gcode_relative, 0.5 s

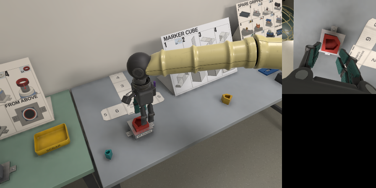R 714 287 90, 0 0 -100, 95 31 0, 58. Camera 200 309 656, 75 -3 -66, -9 -99 -6

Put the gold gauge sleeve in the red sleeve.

G91 G1 X29.3 Y-122.2 Z11.4 A0.0 B0.0 C-17.3 S57.8
